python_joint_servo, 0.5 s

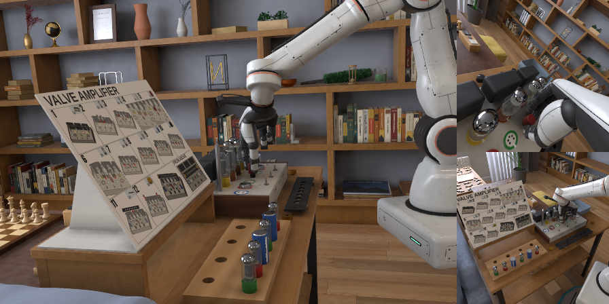R joints 15 4 117 -62 67 81, 499 -248 877, 0 0 -100, -1 -100 0, 20, tips 21 42 177, 34 84 179, 9 82 178, -14 57 94, -30 55 84. Torso joints 377. Base. Camera 699 1028 1178, -10 -98 -20, -99 12 -6
arm.servo_j([0.265, 0.067, 2.051, -1.089, 1.167, 1.418])
arm.gripper.move(0.020)
arm.move_thumb(0.021, 0.042, 0.177)
arm.move_index(0.034, 0.084, 0.179)
arm.move_middle(0.009, 0.082, 0.178)
arm.move_ring(-0.014, 0.057, 0.094)
arm.move_little(-0.030, 0.055, 0.084)
torso.move(0.377)
base.move(0.000, 0.000, 0.000)

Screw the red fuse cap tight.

arm.servo_j([0.244, 0.220, 1.862, -1.106, 1.530, 1.600])
arm.gripper.move(0.001)
arm.move_thumb(0.024, 0.072, 0.167)
arm.move_index(0.031, 0.068, 0.173)
arm.move_middle(0.008, 0.070, 0.171)
arm.move_ring(-0.014, 0.057, 0.088)
arm.move_little(-0.029, 0.057, 0.078)
